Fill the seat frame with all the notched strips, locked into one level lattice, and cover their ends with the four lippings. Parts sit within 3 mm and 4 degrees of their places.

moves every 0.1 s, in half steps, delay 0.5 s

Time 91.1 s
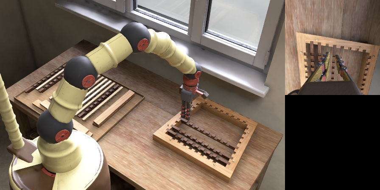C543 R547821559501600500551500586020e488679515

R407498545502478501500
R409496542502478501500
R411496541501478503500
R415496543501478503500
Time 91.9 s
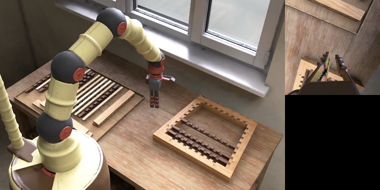C543 R509820578502600500521500598020e467671525

R408494546501478503500
R409494549501478503500
R410496547502480501500
R409496545502480501500
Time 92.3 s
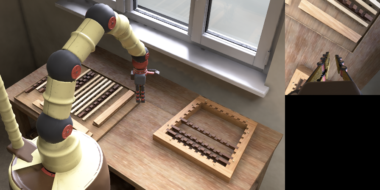C543 R490820588502600500506500600020e457670531

R413496542501478503500
R415494543501478503500
R416494546501478503500
R412492548502478501500
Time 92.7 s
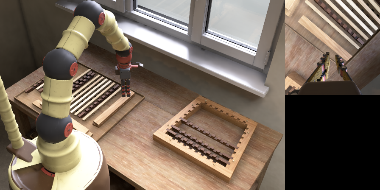C543 R471820598501600500489500599020e447670536

R411496546502478501500
R410498540502480501500
R409498537501480503500
R408494539501478503500
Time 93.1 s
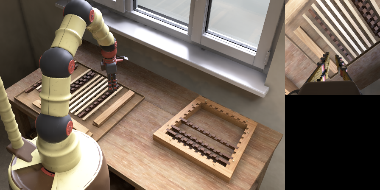C543 R452820608501600500474500597020e437671541

R411494541502478501500
R416494546502478501500
R416494549500478500500
R414490549499478502500
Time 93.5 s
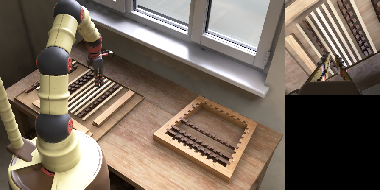C543 R434820618501600500459500591020e427674546

R411492550501480503500
R411496546502480501500
R410498543502478501500
R411498541502478501500
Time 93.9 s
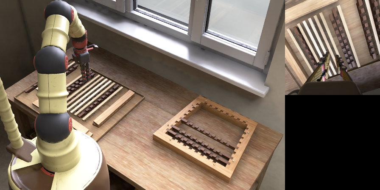C543 R415819628501600500445500583020e417678551

R415502539502480501500
R422506538502482501500
R438520531501486503500
R456534523501490503500
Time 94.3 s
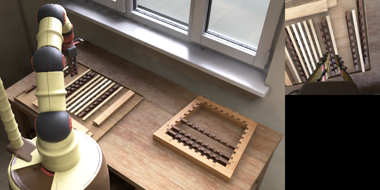C543 R396819638501600500432501574020e407684557

R478544510502494501500
R493542500
R500538496
R502530497
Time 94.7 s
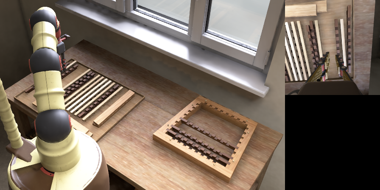C543 R379820648501600500423501563020e397693561

R502522497502500501500
R504512498
hold
R501498498
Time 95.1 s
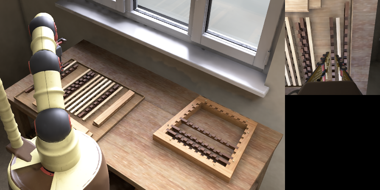C543 R375830650501600500420501560020e394703565

hold
hold
hold
hold
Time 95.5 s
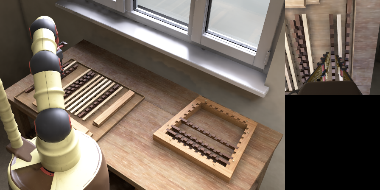C543 R375835650501600500420500560020e394706566

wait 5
R503494495
R504494493
hold
hold
hold
R499498497
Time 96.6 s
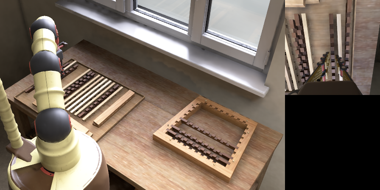C543 R375835650500600500420500560020e394707566

R501500498
R501502498
R501504498
R502508497
R500508496
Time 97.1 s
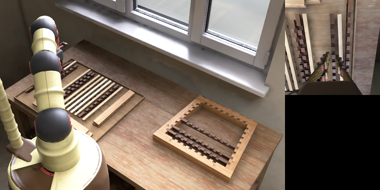C543 R375835650500600500420500560020e394706566

R499506497
R498504499
R500502500
hold
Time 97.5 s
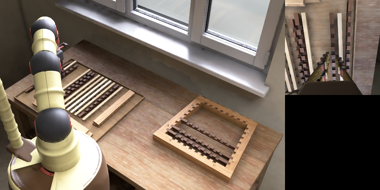C543 R375836650500600500420500560020e394707566

hold
R499496497
hold
hold
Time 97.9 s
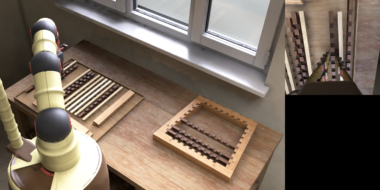C543 R375839650500600500420500560020e394709567

hold
R502496497500500500489
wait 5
R499496497500500500496
R499496497500500500504
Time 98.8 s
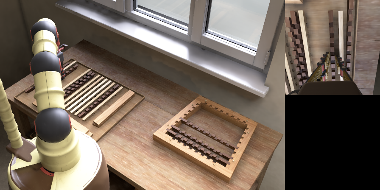C543 R375839650500600500420500560020e394710567

hold
hold
hold
hold
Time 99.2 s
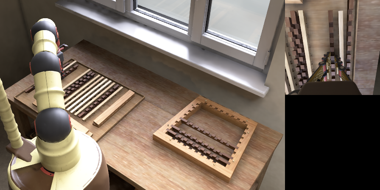C543 R375839650501600500420500560013e394710567

hold
hold
R500486496
R500474496
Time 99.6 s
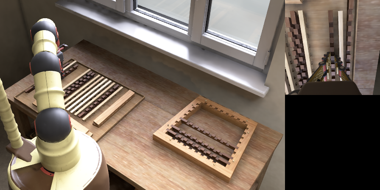C543 R375839651501600500420500560013e394710567

R501456498
R504444498
R517434491500504500500
R535432483500508500500
R560450472500512500500
R580472461500516500500
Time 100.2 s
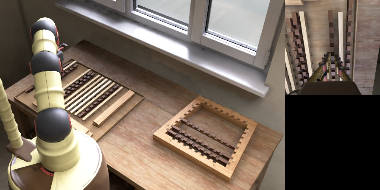C543 R375837650501600500420500560013e394708567

R594490457500520500500
R598488459500520500500
R596490458498520499500
R592492456498520499500
